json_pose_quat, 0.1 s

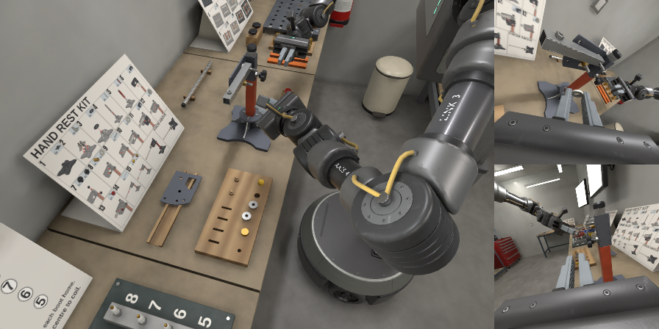R 468 -9 226, 1 100 0, 100 -1 1, 10. L 462 223 235, 64 -68 -36, -51 -72 47, 20. Base. Camera 295 856 771, 20 -61 -77, -95 -33 1
{"right": {"position": [0.468, -0.009, 0.226], "rotation": [0.497, -0.499, -0.499, -0.504], "gripper": 0.010}, "left": {"position": [0.462, 0.223, 0.235], "rotation": [0.353, 0.816, -0.119, 0.442], "gripper": 0.020}, "base": [0.000, 0.000, 0.000]}

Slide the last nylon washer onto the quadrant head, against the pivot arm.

{"left": {"position": [0.463, 0.209, 0.243], "rotation": [0.400, 0.804, -0.050, 0.436], "gripper": 0.015}}
